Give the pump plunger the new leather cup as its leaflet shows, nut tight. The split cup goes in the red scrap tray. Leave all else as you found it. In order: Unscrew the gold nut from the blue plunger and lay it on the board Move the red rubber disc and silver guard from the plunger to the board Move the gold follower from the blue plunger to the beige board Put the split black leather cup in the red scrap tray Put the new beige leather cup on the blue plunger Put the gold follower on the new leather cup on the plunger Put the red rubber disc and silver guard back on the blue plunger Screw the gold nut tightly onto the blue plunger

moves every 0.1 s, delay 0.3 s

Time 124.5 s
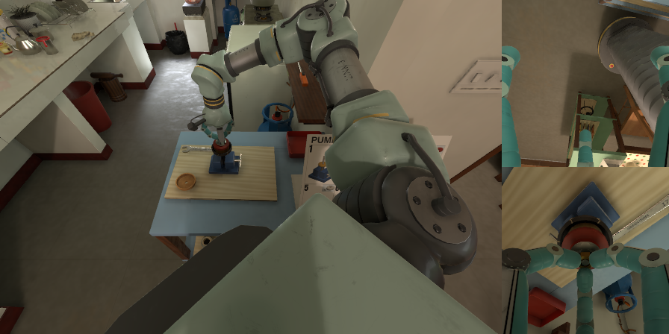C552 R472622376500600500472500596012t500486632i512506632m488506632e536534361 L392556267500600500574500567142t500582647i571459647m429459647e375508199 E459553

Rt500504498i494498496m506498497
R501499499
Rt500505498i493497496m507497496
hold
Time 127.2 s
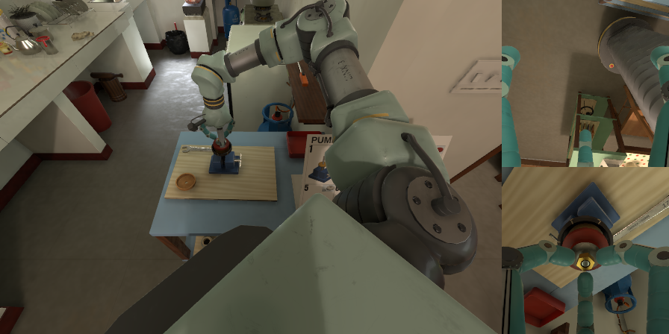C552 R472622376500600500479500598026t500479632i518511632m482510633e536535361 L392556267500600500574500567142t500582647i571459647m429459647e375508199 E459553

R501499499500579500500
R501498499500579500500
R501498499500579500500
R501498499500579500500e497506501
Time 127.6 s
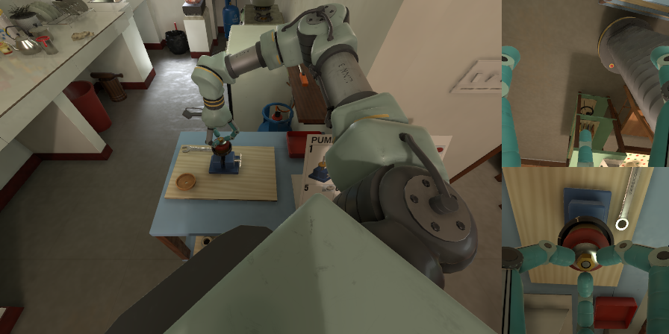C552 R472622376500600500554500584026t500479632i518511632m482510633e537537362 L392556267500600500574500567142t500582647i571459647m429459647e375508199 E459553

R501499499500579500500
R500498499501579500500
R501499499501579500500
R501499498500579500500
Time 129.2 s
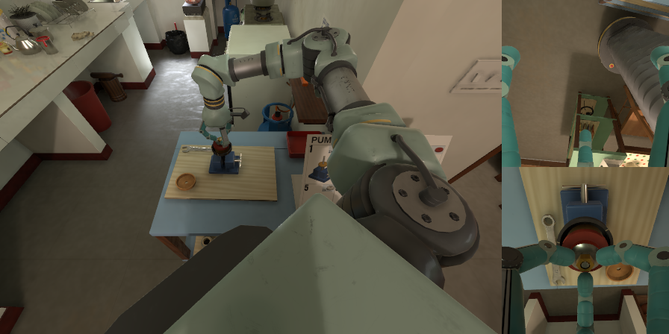C552 R472622376500600500438500421026t500479632i518511632m482510633e540546362 L392556267500600500574500567142t500582647i571459647m429459647e375508199 E459553

R501499499500541500500
hold
R501498499
hold
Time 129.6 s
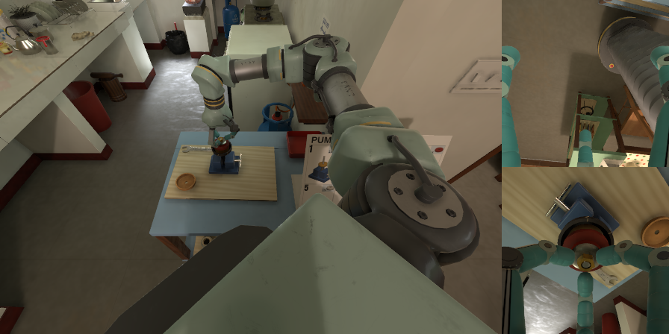C552 R472622376500600500401500489026t500479632i518511632m482510633e541550362 L392556267500600500574500567142t500582647i571459647m429459647e375508199 E459553

hold
Rt500502500i499499500m502499500
Rt500505500i496498500m504498500
hold
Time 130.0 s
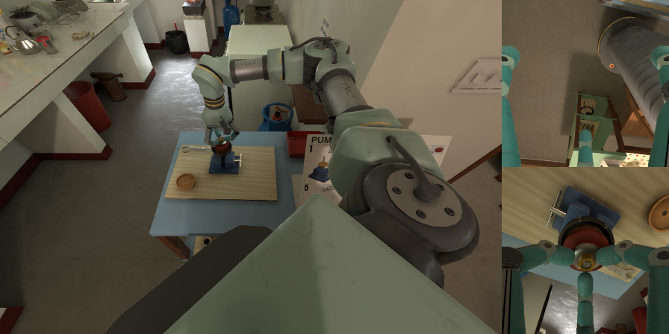C552 R472622376500600500400500506026t500479632i518511632m482510633e541550362 L392556267500600500574500567142t500582647i571459647m429459647e375508199 E459553

Rt500504500i496498500m504497500
Rt500503501i496498500m504497500
Rt500503501i496498500m504497500
Rt500504500i496497500m501500500
Rt500500499i499499499m502499499
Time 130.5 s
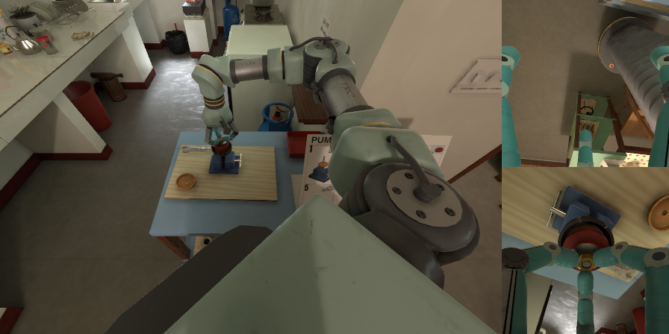C552 R472622376500600500400500506017t500484632i515509632m486508633e541550362 L392556267500600500574500567142t500582647i571459647m429459647e375508199 E459553

Rt500502498i496498497m505498497
Rt500503497i495497496m507496495
Rt500503498
R501499499500484500500t500502499i496498498m505497497
R501499498500462500500
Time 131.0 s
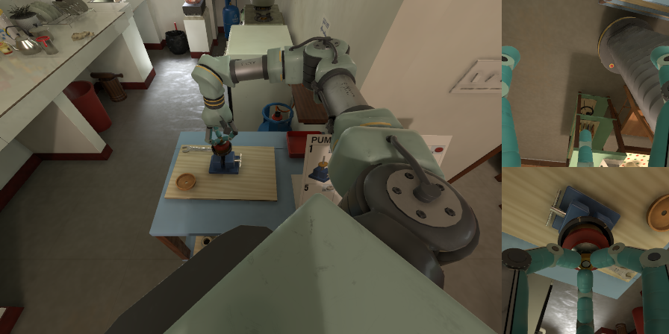C552 R472622376500600500400500506012t500486632i513507632m488507633e541550362 L392556267500600500574500567142t500582647i571459647m429459647e375508199 E459553

R501499498500441500500e494490501
R501499498500429500500m505498497
R501500498500424500500
R501500498500423500500
R501500498500422500500
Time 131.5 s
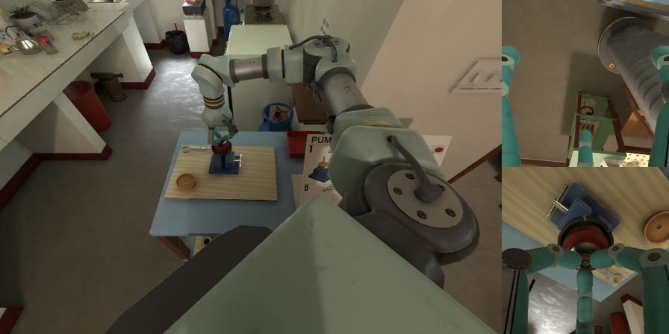C552 R472622376500600500402500479012t500487632i512507632m488506633e541549362 L392556267500600500574500567142t500582647i571459647m429459647e375508199 E459553

R501500498500422500500
R501500498500421500500
R501500498500421500500
R501500498500421500500
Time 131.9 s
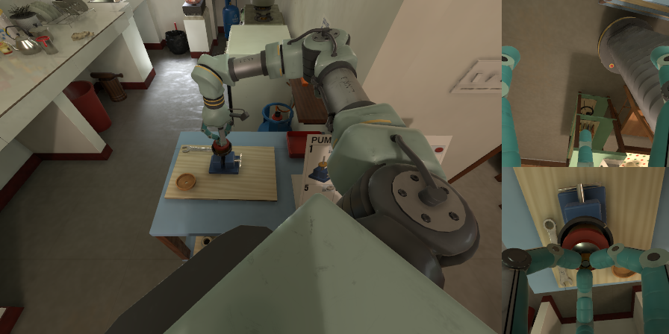C552 R472622376500600500445500416012t500486632i512507632m487506633e540546362 L392556267500600500574500567142t500582647i571459647m429459647e375508199 E459553

R501500499500421500500e494490499
R502500499500421500500
R502500499500421500500
R502500499500421500500
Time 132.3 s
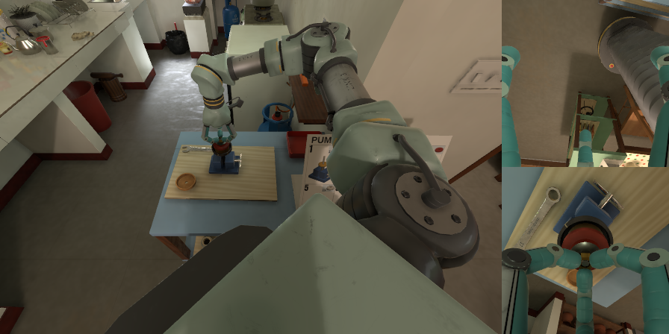C552 R472622376500600500523500403012t500486632i512507632m488506632e539543362 L392556267500600500574500567142t500582647i571459647m429459647e375508199 E459553

R502500499500422500500
R502500499500422500500
R501501499500422500500
R501501499500421500500
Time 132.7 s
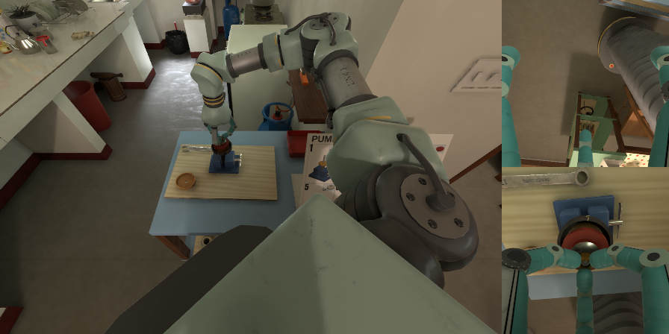C552 R473621376500600500586500449012t500486632i512507632m488506632e538539362 L392555267500600500574500567142t500582647i571459647m429459647e376508199 E459553

R501501499500421500500
R502501499500421500500
R502501499500421500500e493494500
R502501499500421500500
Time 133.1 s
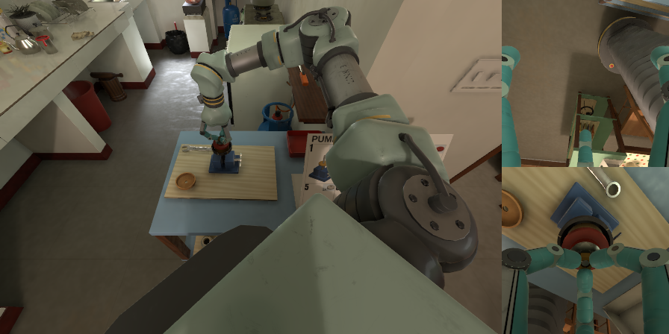C552 R473621376500600500599500517012t500486632i512507632m488506632e538537362 L392555267500600500574500567142t500582647i571459647m429459647e376508199 E459553

R502501499500421500500
R502501499500421500500
R501501499500422500500
R501501499500438500500
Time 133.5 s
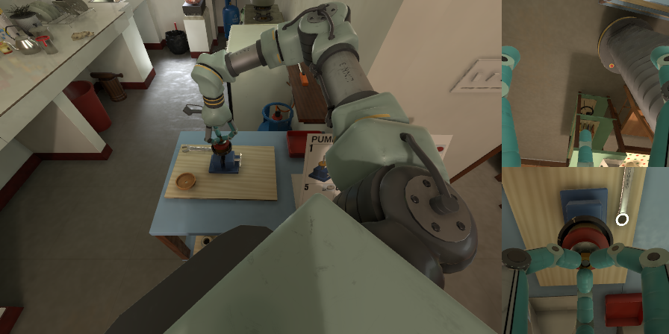C552 R472622376500600500547500588012t500486632i512507632m488506632e537536362 L392555267500600500574500567142t500582647i571459647m429459647e375508199 E459553

R501501499500460500500
R501501499500480500500
hold
hold
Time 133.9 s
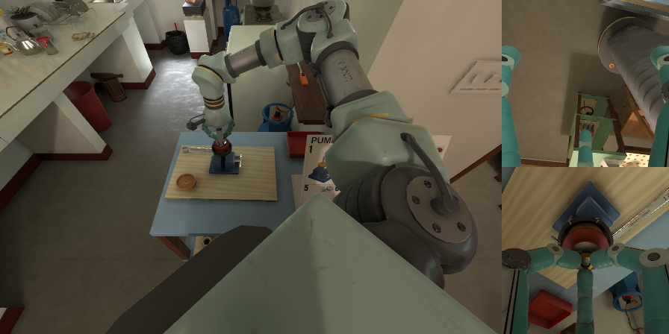C552 R472622376500600500471500596012t500486632i512507632m488507632e536535362 L392556267500600500574500567142t500582647i571459647m429459647e375509199 E459553

hold
hold
R501499499500500500500
hold
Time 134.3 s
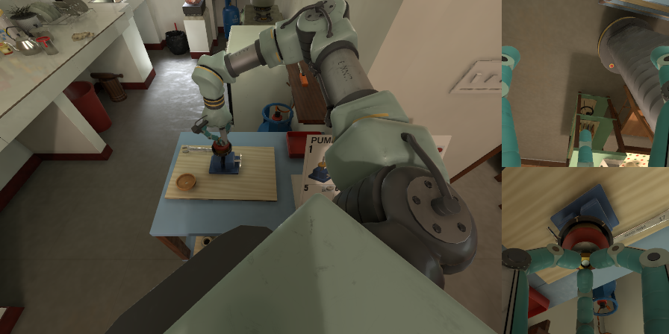C552 R472622376500600500455500589012t500486632i512507632m488507632e536535362 L392556267500600500574500567142t500582647i571459647m429459647e375509199 E459553

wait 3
R501499499500500500500
hold
hold
Ri496498497m504498498
Rt500501499i497499498m502499499
Rt500501500i499500500m501500500
Rt500499500i501501500m499501500
R501499499t500497500i503501500m498501500
Rt500495500i504502500m496502500
Rt500494500i505503500m494503500
hold
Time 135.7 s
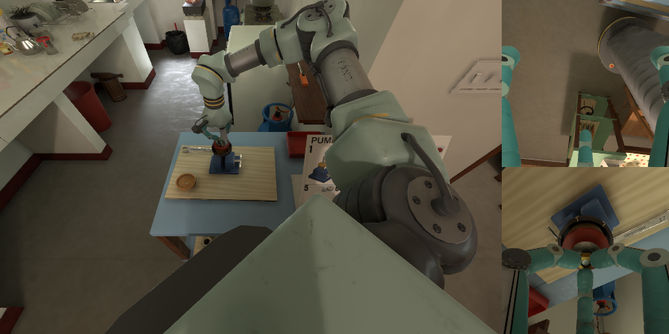C552 R472622376500600500454500589012t500486632i513507632m488507632e536534361 L392556267500600500574500567142t500582647i571459647m429459647e375509199 E459553

Rm497502500
hold
hold
R501499499500509500500
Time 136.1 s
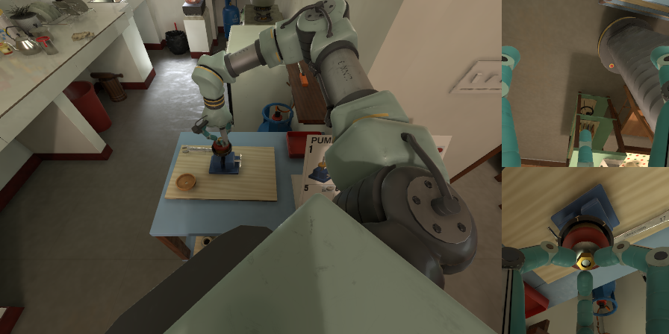C552 R472622376500600500454500589022t500481632i517509632m484509632e536534361 L392556267500600500574500567142t500582647i571459647m429459647e375509199 E459553

R501500499500530500500
R501501499500551500500
R501501498500567500500
R501500498500574500500
R500499498500577500500
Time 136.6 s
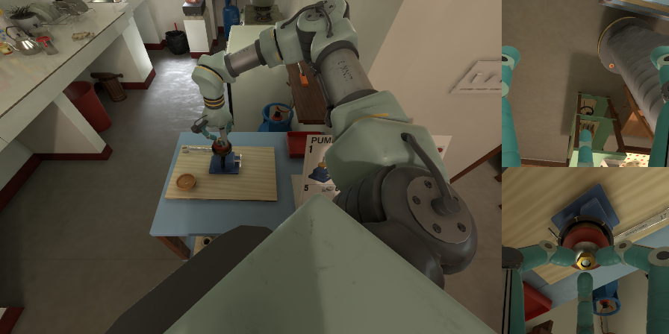C552 R472622376500600500461500592025t500480632i518510632m482510632e536535361 L392556267500600500574500567142t500582647i571459647m429459647e375509199 E459553

R500499499500578500500
R500499499501579500500
R501498499501579500500
R501499499500579500500
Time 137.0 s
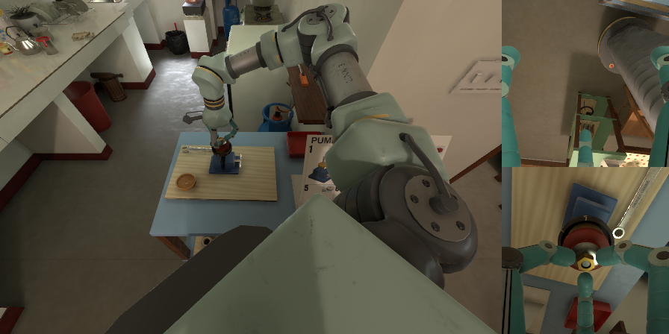C552 R473623376500600500530500595025t500480632i518510632m482510632e537537362 L392556267500600500574500567142t500582647i571459647m429459647e375509199 E459553

R501498499500579500500
R501499499500579500500e497507501
R501499499500579500500
R501499499500579500500
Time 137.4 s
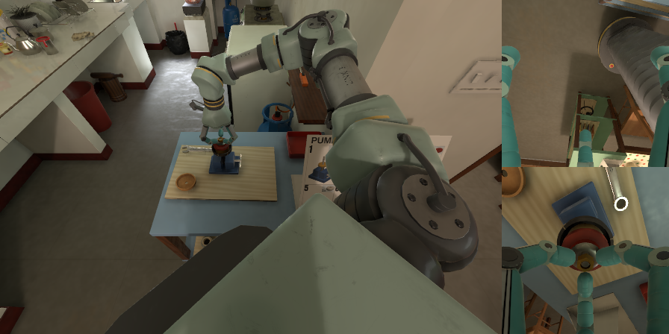C552 R472623376500600500585500553025t500480632i518510632m482510632e538539362 L392556267500600500574500567142t500582647i571459647m429459647e375509199 E459553

R501499499500578500500
R501499499500578500500
R501498499500578500500
R500498499500579500500
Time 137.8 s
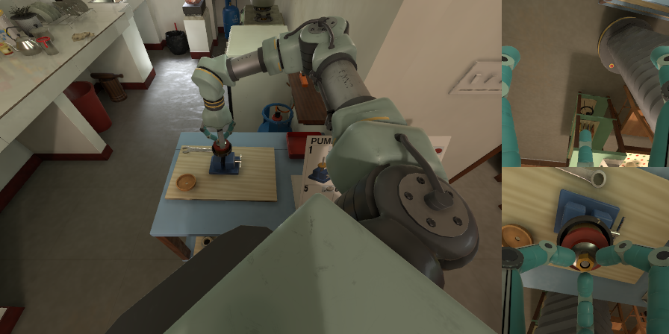C552 R473624376500600500594500466025t500480632i518510632m482510632e538542362 L392557267500600500574500567142t500582647i571459647m429459647e375509199 E459553

R500498498500579500500
R500498499500579500500e498508500
R500498499500579500500
R501499499500579500500
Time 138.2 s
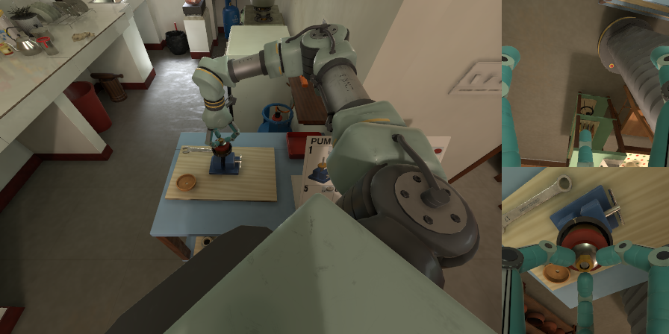C552 R473624376500600500541500409025t500480632i518510632m482510632e539545362 L392557267500600500574500567142t500582647i571459647m429459647e375509199 E459553

R501498499500579500500
R501499499500578500500
R501499499500578500500
R501499499500578500500
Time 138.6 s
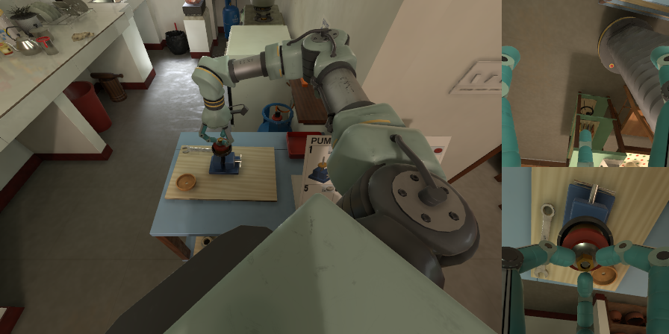C552 R472623376500600500471500404025t500480632i518510632m482510632e540547362 L392557267500600500574500567142t500582647i571459647m429459647e375509199 E459553

R501499499500570500500
R501498498500550500500
hold
R500498499500512500500
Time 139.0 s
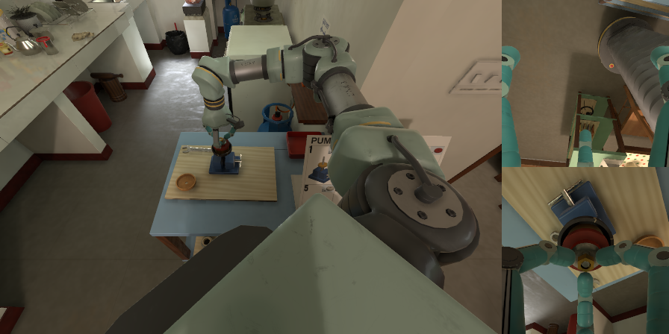C552 R472623376500600500407500464025t500480632i518510632m482510632e541550362 L392556267500600500574500567142t500582647i571459647m429459647e375509199 E459553

hold
hold
hold
Rt500505500i496498500m504498500
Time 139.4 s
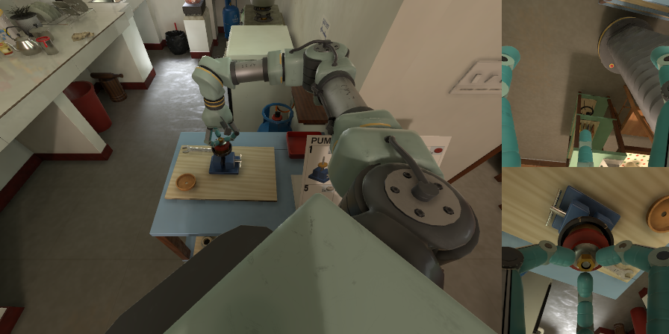C552 R472623376500600500400500506025t500480632i518510632m482510632e541552362 L392556267500600500574500567142t500582647i571459647m429459647e375509199 E459553

Rt500505500
Rt500505500m504498500
Rt500503500i496498500m504498500
Rt500503500i496498500m504498500
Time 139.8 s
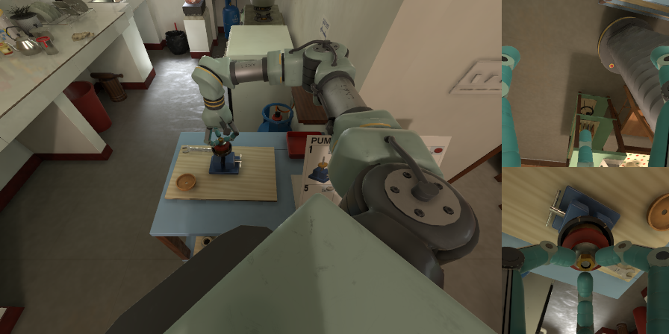C552 R472623376500600500400500507022t500482632i517510632m483510632e541552362 L392556267500600500574500567142t500582647i571459647m429459647e375509199 E459553

Rt500498500i496498500m504498500
R501499499500492500500t500499500i499499499m501499499
R501499499500471500500t500502499i497498497m503498497e494493501
R501499499500449500500t500505497i494496495m506497495
